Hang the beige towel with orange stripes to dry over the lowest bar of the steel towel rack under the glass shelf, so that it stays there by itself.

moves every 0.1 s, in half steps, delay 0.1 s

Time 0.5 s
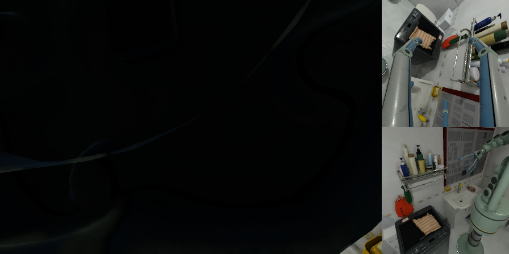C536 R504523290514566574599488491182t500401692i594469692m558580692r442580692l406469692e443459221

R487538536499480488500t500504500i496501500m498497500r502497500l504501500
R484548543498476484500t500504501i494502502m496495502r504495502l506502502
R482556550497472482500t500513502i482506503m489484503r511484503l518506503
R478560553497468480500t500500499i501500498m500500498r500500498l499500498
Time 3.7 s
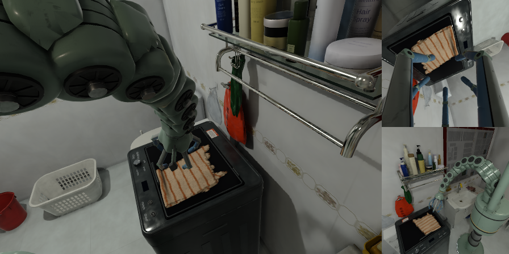C536 R465625383479588543446453569087t500449692i547485692m529540691r471540692l453485692e479516315

R478560557496472476500t500505500i495502500m497496500r503496500l505502500e434532597
R478558559496472478500t500505500i496501500m497496500r503496500l505501500e428540591
R478564557499474480500t500505500i496501500m497496500r503496500l505502500e426552583
R483570554499478482500t500504499i494502499m497495499r504495499l506502499e431560576
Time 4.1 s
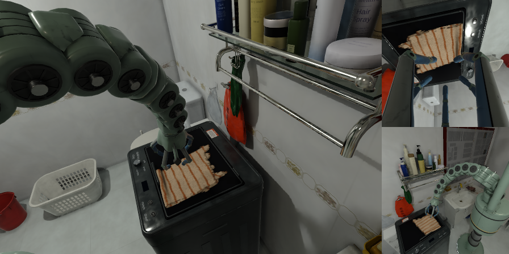C536 R461638395482591537426463556074t500456692i541487692m525535691r475535692l459487692e465525334

R483574546500482484500t500513497i481506496m489485496r511484496l518506496e438564565
R481578540499488488500t500502500i499500500m499499500r500499500l501500500
R487580536500494492500
R491582531m505507502
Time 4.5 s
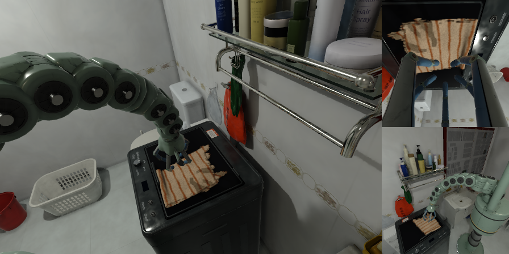C536 R457655403485593534418470548063t500461691i536488691m522530691r478530691l465489691e453541347

R493576522
R492564517504500499500
R492546510
R494528508
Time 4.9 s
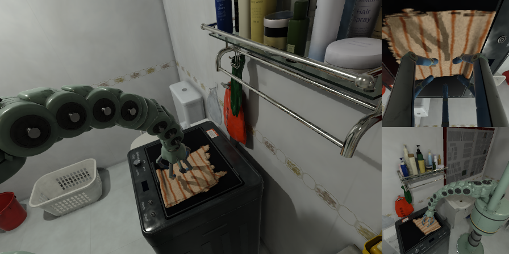C536 R456668407486593534417470548067t500460691i538488691m523532691r477532691l462488691e449555351

R497514505
hold
hold
hold
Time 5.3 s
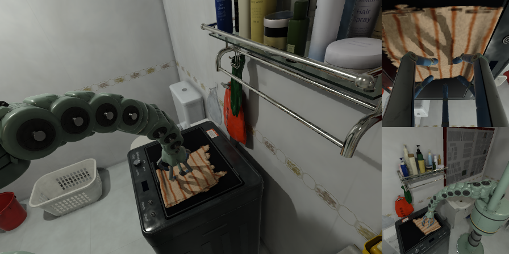C536 R456670408486593535417470548067t500460691i538488691m523532691r477532691l462488691e449557352

R498504500
R498508499
R500512498
R500512498
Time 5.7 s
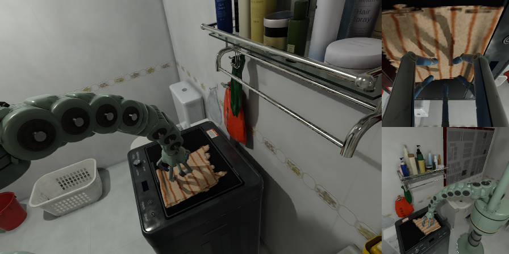C536 R455672407486593535417470548067t500460691i538488691m523532691r477532691l462488691e449558352

R500510498
R498510499
R500510498
R500510498
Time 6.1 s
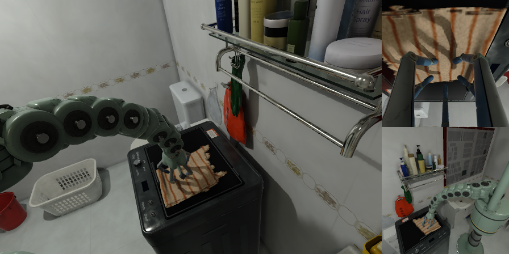C536 R455674407486593535417470548067t500460691i538488691m523532691r477532691l462488691e449560352

R500510498
R500512500
R500512500
R500512500
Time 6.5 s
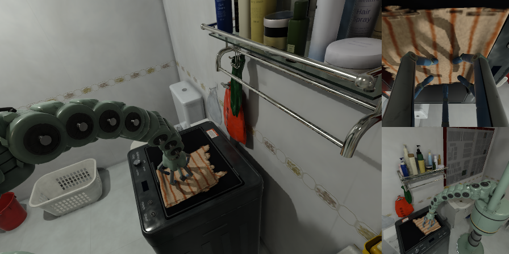C536 R455676407486593535417470548067t500460691i538488691m523532691r477532691l462488691e448562352

R500512500
R500514498
R500500500
hold
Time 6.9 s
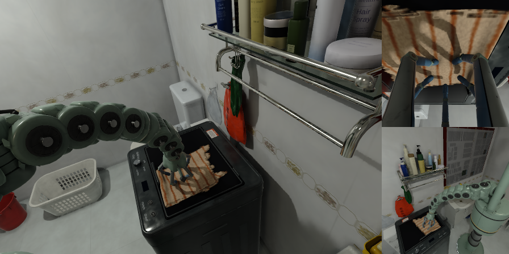C536 R455677407486593535417470548066t500461691i536488691m523532691r477532691l462488691e448563352

Rt500497501i503499501
hold
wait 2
R502508493500502500500t500500501i501500501m500499500r501499500l501500500
R504512491t500506500i494502500m496495500r504495500l506502500
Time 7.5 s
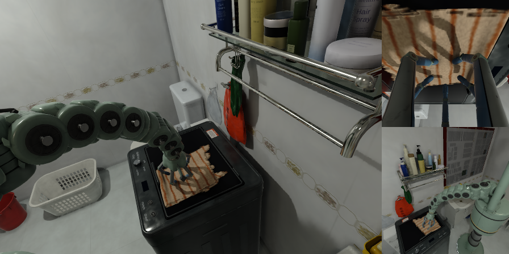C536 R455677407486593535417470548067t500461691i537488691m523532691r477532691l462488691e448563352

R506512490t500506500
R506512490t500513496i482506495m488484495r512484495l519506495
R504510491t500525491i466511487m478470486r522469486l536512486
R504508491t500533487i457514480m472462479r528462479l545515479
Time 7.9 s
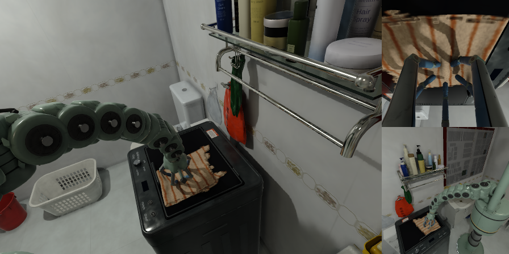C536 R456678405487593535418470548034t500476688i521493688m514519688r487518688l478493688e449563351

R504504493t500526490i468511485m480473485r520473485l532510485
R504504491t500524491i470510486m484478488
R504504491t500525490i470510485r515480488l525508487
R502504491t500527489i468510484m484478487r515479487l527509486
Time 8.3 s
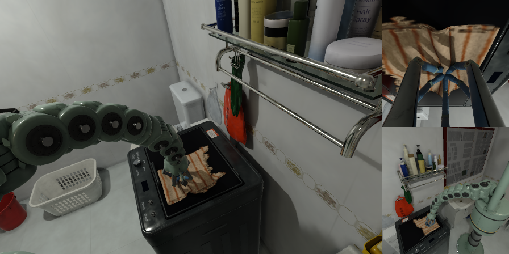C536 R456679403487593535418470548003t500485687i509497685m503504683r498503683l495498683e450563350

R502504491t500527488i468510483m484478486r516478486l528509485
R502504491t500528487i467511482m483477485l529509484
Rt500529487i466511481m482476484r517477484l530510483
Rm482475483r517476484
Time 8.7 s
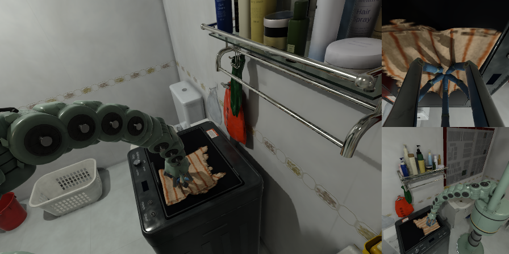C536 R457679402487593535418470548004t500485688i509497686m503505685r498503684l494498685e450563350

R500504498l531510482
Rt500530486i465511480r518476483
hold
Rm481474483r518475483
Rm481474482l532510481
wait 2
R500498498t500531485
R500490498
R500478500i464512479
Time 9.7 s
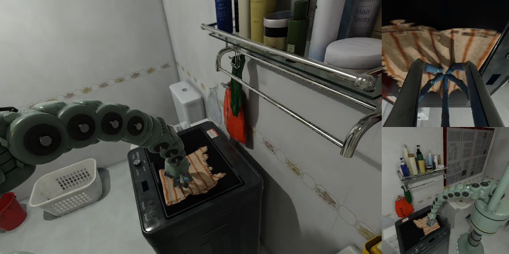C536 R457679401487593535418470548003t500486689i509497687m503505686r498503685l494498686e451562350

R500464502
R502448501500502502500
R504440501499506502500l533511481
R504432501499514502500
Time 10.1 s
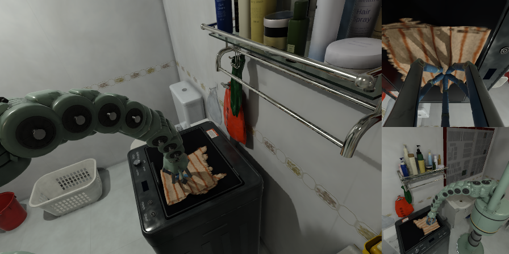C536 R458670401487593536418469549003t500486689i508497687m503505686r498503685l494498686e453551348

R507428502498520500500
R508422506498526500500m480473481
R510420508498532500500r519474481
R510422506499534502500l533511480
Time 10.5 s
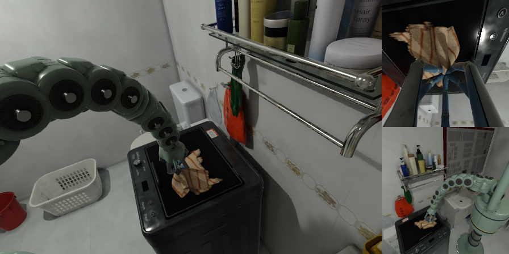C536 R459654402493593537428470562003t500486689i509497687m503505686r498503685l494498686e456535347

R515424509500536502500
R515432502500536506500
R518440499500536508500i463512478
R520448499502536510500t500531485
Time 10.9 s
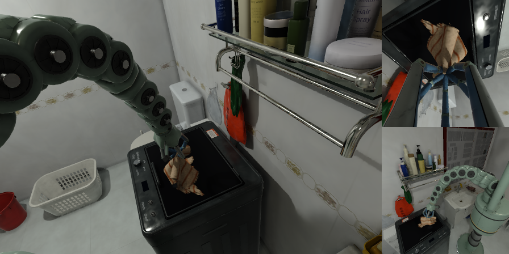C536 R462639403500592538447468578003t500486689i509497687m503505686r498503685l494498686e456520346

R522454496504536509500
R523460494505536511500
R523462494505536513500m480472481
R523464494505536513500t500531484
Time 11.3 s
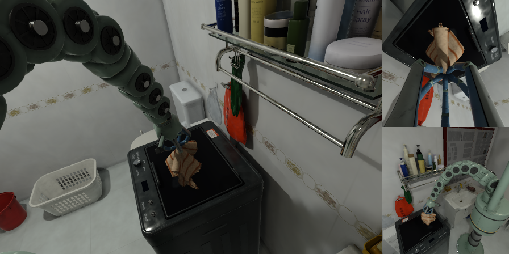C536 R467629402505591541472461588002t500487689i509497688m503505686r498503685l494498686e457512342

R522466496505534511500i462512477
R522464496507534511500l534511480
R522462496507534511500
R524462496507536513500i461513477
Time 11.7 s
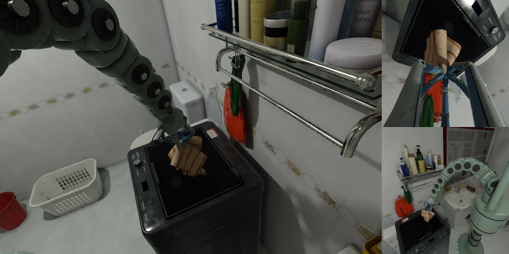C536 R472621402508589544498455590002t500487689i510497688m503505686r498503685l494498686e457506339

R522466496505534513500r520473481
R520468497505534511500
R520470497504532509500m479472480
R517472496504528509500t500531484l534511479
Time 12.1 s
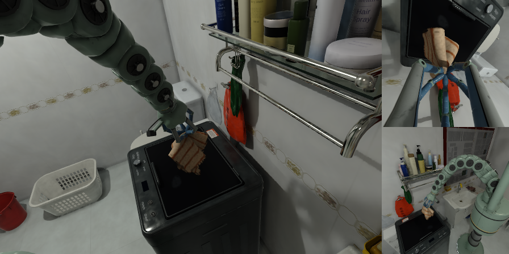C536 R477614401512588546524452584002t500488689i510497688m503505686r498503686l495498687e456501336

R514476497504522507500
R510484498501516506500i460513476
R504490499501510504500
R504496499
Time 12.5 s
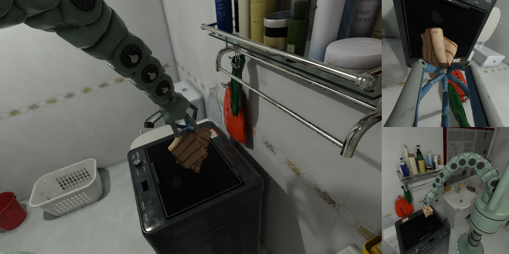C536 R480609401514587546539452579002t500488689i510497689m503505686r498503686l495498687e455499335

R502498500500502500500
hold
hold
hold
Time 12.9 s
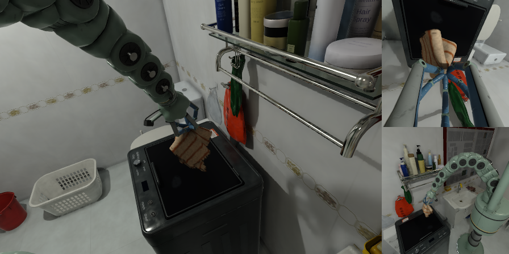C536 R480609401515587546540452578002t500488689i510497689m503505686r498503686l495498687e455498335

hold
hold
hold
hold
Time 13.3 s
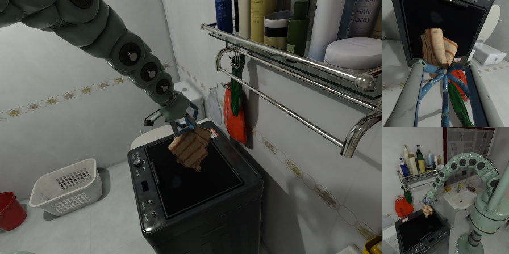C536 R480609401515587546540452578002t500488689i510497689m503505686r498503686l495498687e455498335

hold
hold
hold
hold
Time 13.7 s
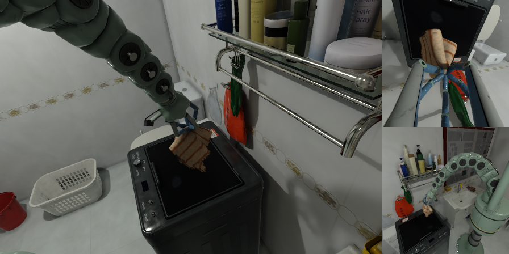C536 R480609401515587546540452578002t500488689i510497689m503505686r498503686l495498687e455498335

hold
hold
hold
hold
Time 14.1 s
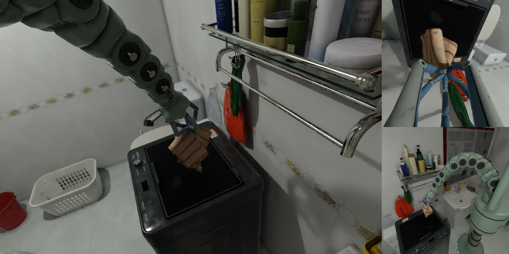C536 R480609401515587546540452578002t500488689i510497689m503505686r498503686l495498687e455498335

hold
hold
hold
hold
